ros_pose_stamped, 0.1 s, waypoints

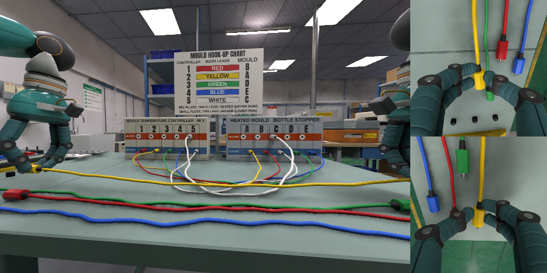R 419 -340 50, 0 -9 -100, 100 6 -1, 9, tips 0 -14 145, 12 12 146, -12 14 147. L 435 369 52, -10 9 -99, -99 7 10, 9, tips 0 14 145, 12 -11 146, -12 -12 147. Base. Camera 182 6 121, 100 6 -5, 6 -100 0
right_pose: {position: {x: 0.4194, y: -0.3399, z: 0.0497}, orientation: {x: 0.684, y: 0.728, z: -0.031, w: 0.029}}
right_gripper: {position: 0.0095}
right_thumb: {thumb_x: 0.0000, thumb_y: -0.0140, thumb_z: 0.1454}
right_index: {index_x: 0.0115, index_y: 0.0116, index_z: 0.1462}
right_middle: {middle_x: -0.0115, middle_y: 0.0135, middle_z: 0.1469}
left_pose: {position: {x: 0.4347, y: 0.3686, z: 0.0518}, orientation: {x: 0.677, y: -0.733, z: -0.066, w: 0.005}}
left_gripper: {position: 0.0087}
left_thumb: {thumb_x: 0.0000, thumb_y: 0.0144, thumb_z: 0.1451}
left_index: {index_x: 0.0115, index_y: -0.0106, index_z: 0.1460}
left_middle: {middle_x: -0.0115, middle_y: -0.0122, middle_z: 0.1468}
base: {forward: 0.0000, left: 0.0000, turn_left: 0.000}

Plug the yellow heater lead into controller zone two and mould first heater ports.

right_pose: {position: {x: 0.4196, y: -0.3396, z: 0.0499}, orientation: {x: 0.685, y: 0.727, z: -0.027, w: 0.030}}
right_gripper: {position: 0.0000}
right_thumb: {thumb_x: 0.0000, thumb_y: 0.0029, thumb_z: 0.1375}
right_index: {index_x: 0.0115, index_y: -0.0002, index_z: 0.1414}
right_middle: {middle_x: -0.0115, middle_y: -0.0014, middle_z: 0.1411}
left_pose: {position: {x: 0.4353, y: 0.3688, z: 0.0521}, orientation: {x: 0.677, y: -0.733, z: -0.066, w: 0.003}}
left_gripper: {position: 0.0000}
left_thumb: {thumb_x: 0.0000, thumb_y: -0.0024, thumb_z: 0.1371}
left_index: {index_x: 0.0115, index_y: 0.0013, index_z: 0.1410}
left_middle: {middle_x: -0.0115, middle_y: 0.0007, middle_z: 0.1410}
base: {forward: 0.0005, left: 0.0000, turn_left: 0.000}
